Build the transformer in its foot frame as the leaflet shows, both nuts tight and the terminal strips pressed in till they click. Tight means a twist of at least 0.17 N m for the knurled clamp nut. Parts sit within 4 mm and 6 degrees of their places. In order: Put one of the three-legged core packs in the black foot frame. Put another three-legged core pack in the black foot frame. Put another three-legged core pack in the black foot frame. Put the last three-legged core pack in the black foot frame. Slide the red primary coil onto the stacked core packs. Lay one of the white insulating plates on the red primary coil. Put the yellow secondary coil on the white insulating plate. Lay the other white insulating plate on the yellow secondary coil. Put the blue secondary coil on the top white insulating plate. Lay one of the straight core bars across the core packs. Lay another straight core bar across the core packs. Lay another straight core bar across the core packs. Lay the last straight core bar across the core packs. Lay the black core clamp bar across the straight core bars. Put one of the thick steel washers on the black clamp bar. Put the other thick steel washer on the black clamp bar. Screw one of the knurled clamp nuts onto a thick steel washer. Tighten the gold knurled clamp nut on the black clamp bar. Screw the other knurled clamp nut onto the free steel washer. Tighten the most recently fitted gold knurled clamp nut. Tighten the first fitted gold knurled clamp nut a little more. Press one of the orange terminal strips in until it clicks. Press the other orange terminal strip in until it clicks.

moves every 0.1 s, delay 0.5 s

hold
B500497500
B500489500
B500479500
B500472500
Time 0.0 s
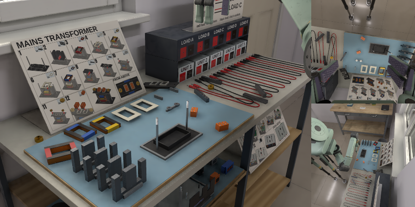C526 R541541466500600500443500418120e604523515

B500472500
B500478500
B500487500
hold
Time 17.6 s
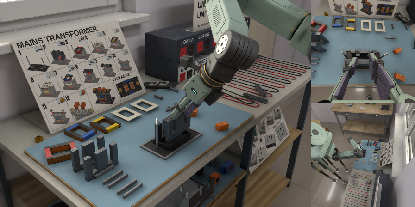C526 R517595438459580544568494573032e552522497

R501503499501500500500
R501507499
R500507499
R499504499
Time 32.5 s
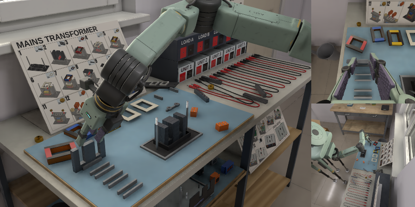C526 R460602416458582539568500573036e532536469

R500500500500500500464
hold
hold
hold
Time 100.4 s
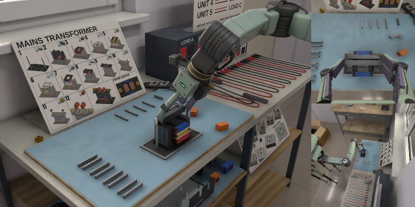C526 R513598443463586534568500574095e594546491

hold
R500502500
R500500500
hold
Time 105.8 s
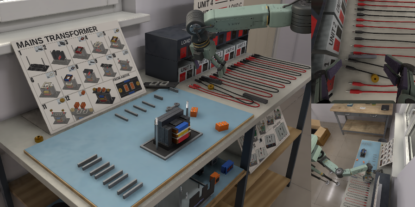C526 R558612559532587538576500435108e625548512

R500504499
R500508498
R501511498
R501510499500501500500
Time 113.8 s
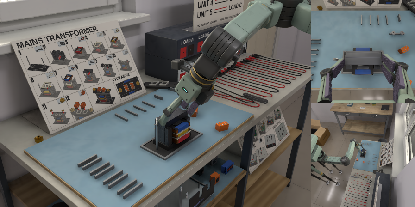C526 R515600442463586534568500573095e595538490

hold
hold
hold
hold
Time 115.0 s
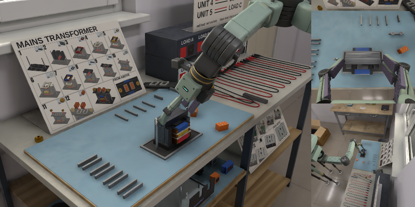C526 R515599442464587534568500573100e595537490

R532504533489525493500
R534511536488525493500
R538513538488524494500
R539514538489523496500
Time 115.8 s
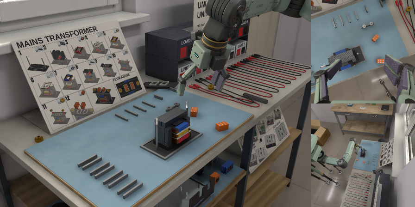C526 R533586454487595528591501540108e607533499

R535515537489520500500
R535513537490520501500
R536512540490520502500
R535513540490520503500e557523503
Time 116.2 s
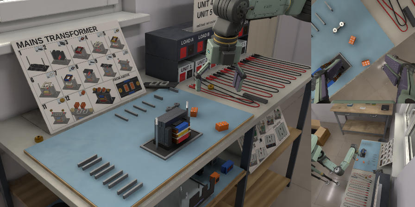C526 R549593470498599514600501509108e626540511

R533514538490519503500e554525499
R534515537490519504500e555525494
R535514537491520505500e555524490
R530512531491522506500e549524487
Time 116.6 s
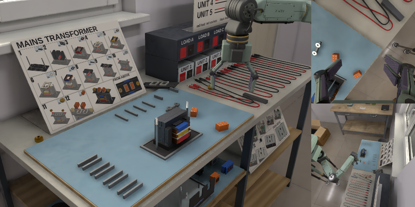C526 R564599486499600499598500480108e649549518

R526512526490524507500
R521513522494516505500
R519517520
R514518516
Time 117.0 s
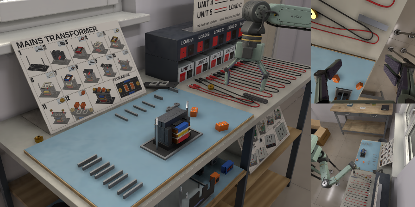C526 R579605503491598485588500452108e674559518

R510517511
R506511506
hold
R500500500500500500500
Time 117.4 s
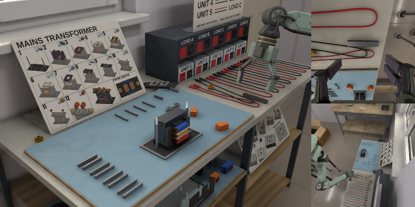C526 R591610515477595477570500428108e693569512

hold
R500501499
R499504498
R498508497
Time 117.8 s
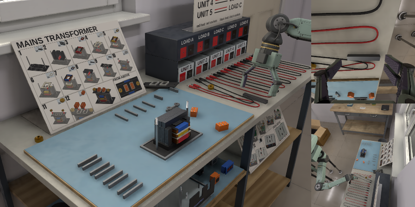C526 R596617520476595477570500428108e696572510

R498511498
R499511499
R500507500
R501502500500500500460
R501500500500500500460
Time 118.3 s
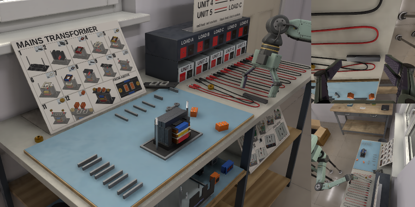C526 R595618519476595478570500428108e696573510

R500500500500500500460
R500500500500500500460
R500500500500500500460
R500500500500500500490
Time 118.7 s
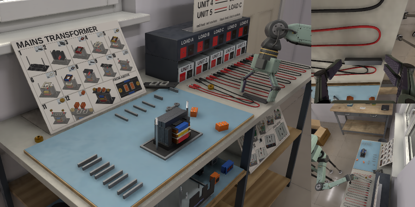C526 R595622519476595477570500428108e696575509

R500500500500500500490
R500500500500500500490
R500498500
R500490500
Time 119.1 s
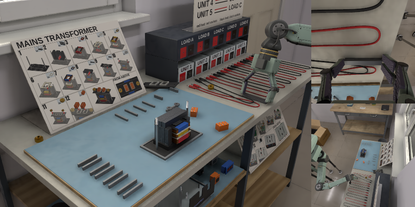C526 R595622519476595477570500428096e696575509

R499480499
R496472497503496497500
R492471492505492495500
R484478482507490494500e472479513
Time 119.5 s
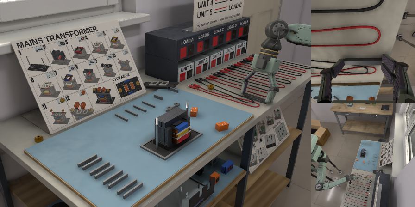C526 R595622519476594477570500428096e696575509

R478487472509488493500
R476492469514483490500
R477493469518478489500
R474493467520476490500
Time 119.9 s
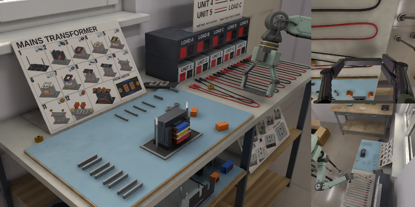C526 R594613518480596479572500431096e695570511

R471494463521477491500
R468494461521478493500
R466493460520479496500e430465489
R468492462519480498500e436461482
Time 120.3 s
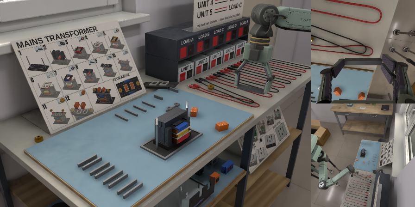C526 R586608508493599490583500445096e680559517

R469492461519479499500e438467477
R469494461519480500500
R467496460519480502500
R465495460519480504500
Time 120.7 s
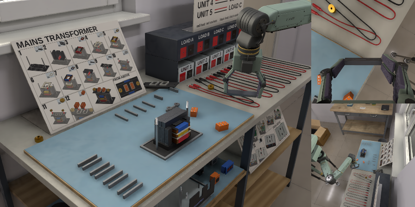C526 R572605491505597525598500480096e653545518

R464494460519479505500
R464493461519479506500
R466493462518479508500
R466493460518479510500
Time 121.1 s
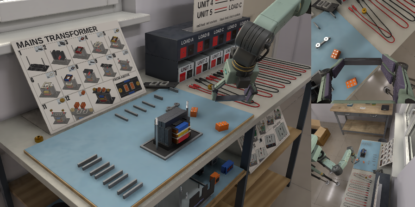C526 R559603474495585552599500510096e625531509

R468494460518478511500
R474496468517478513500
R479496476515479513500
R481498480510486509500
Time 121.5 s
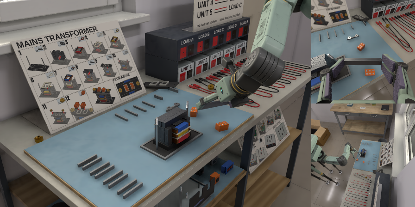C526 R543600457470567568592500540096e602527492

R480501482504494504500
R481506490
R483509498
R490507501
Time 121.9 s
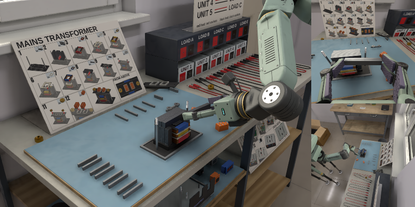C526 R531598442439540568574500567096e588525476

hold
hold
hold
hold
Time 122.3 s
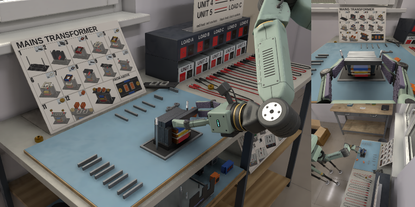C526 R522599436431532565568500573096e583527469

hold
R500499500
R500499499
hold
hold
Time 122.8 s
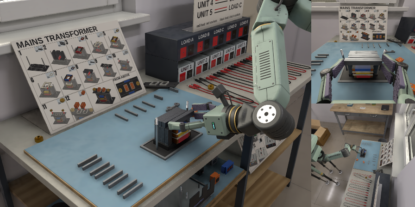C526 R521600436431533564568500573096e583529468

hold
R500500501
R499502502
R498503503
R498503503
R498502503
R498502503
R497503503
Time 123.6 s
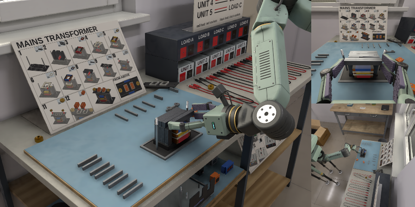C526 R521600436431533564568500573096e583529468

R497503503
R498502502500499500500
R499502500
hold
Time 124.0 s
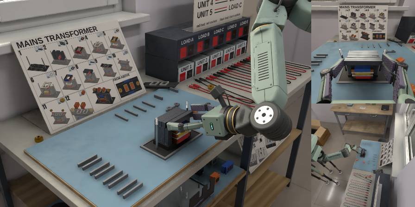C526 R520602437431533564568500573096e583529469

R501501500
R501501500
hold
hold
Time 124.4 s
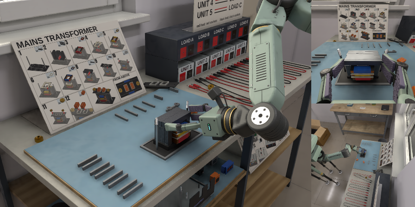C526 R519603439430533564568500574096e583530470

R499501501
R498500501500501499500
hold
R499501501500500499514
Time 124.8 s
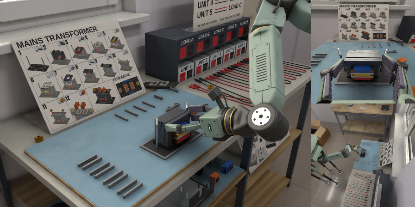C526 R519603439430532564567500574096e583530470

R500501501500500500507
R500500500
hold
R501499499
R505496495e500494497
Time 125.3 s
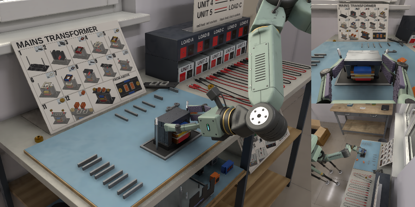C526 R518603439431533564568500573096e583530469

R509490491
R506481491
R501474496
R498474501
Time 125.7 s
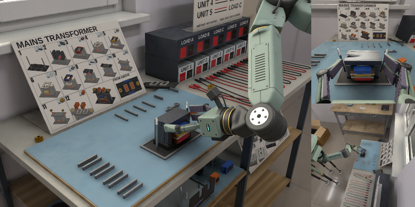C526 R518603439431533564568500573103e583530469

R496477504
R497487503
hold
hold
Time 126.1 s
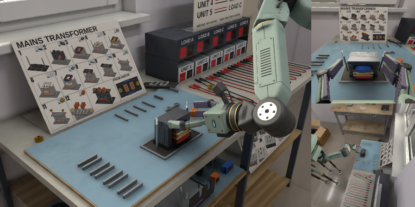C526 R521597436431533564568500573103e583527468

hold
hold
B502502500
B509507500
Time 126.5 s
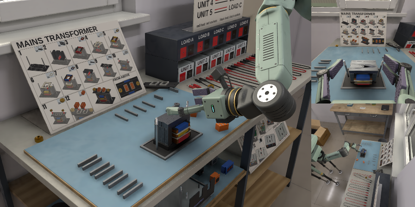C526 R520590437431533564568500573103e586521470

B519514500
B529522500
B537529500
B543534500
B547537500
B550539500
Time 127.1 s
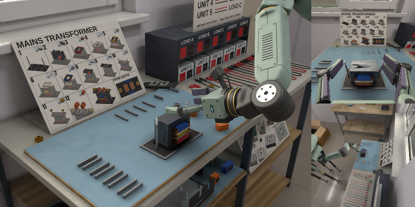C526 R518589437431533564568500573103e585521470

B551540500
B549538500
B545535500
B538530500
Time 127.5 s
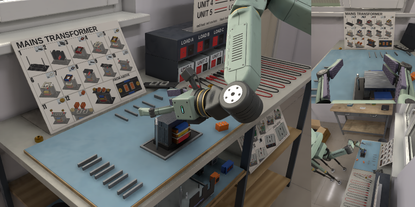C526 R499590436431533564568500573103e566521469

B531525500
B523518500
B513510500
hold
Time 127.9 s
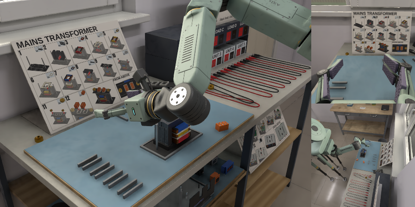C526 R472590434431533564568500573103e538521467

hold
hold
hold
hold
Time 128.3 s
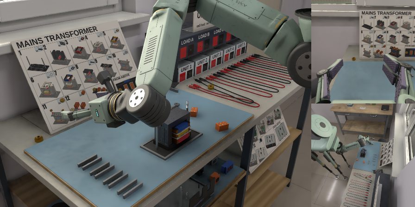C526 R454590433431533564568499573103e521521466

hold
R506500513497499497470
R513501528494498494500e527496538
R517501540492496491500e541508559
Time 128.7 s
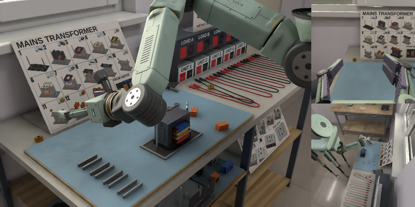C526 R453590433431533564568500573103e519521466

R518501546490495489500e554522570
R518500551489496489500e564521566
R518500553490496489500e569519555
R519501552490495488500e570519544
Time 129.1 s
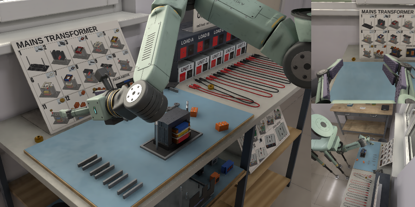C526 R454590437431537563567500574102e521520468

R521502549490495488500
R522502548490496488500
R522502548491496488500
R522502551491496487500
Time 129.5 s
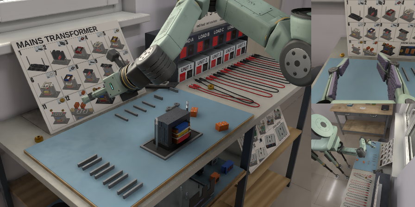C526 R462590457435556552563501578073e543526495

R522503552491495487500
R522503550491495487500
R523503550491496487500
R522502549491496487500
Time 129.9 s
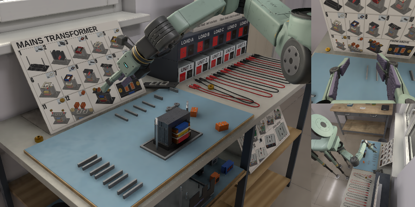C526 R471591478444574538558502582073e572531510

R522503550492495486500
R521502550492495486500
R522500553492495485500
R523501552491495483500
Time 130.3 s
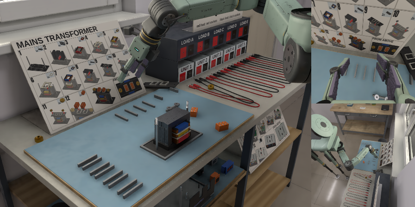C526 R481592499457587524552503585073e591533512

R524503551491494481500
R523508551492495482500
R519513546494496486500
R512526530496496488500
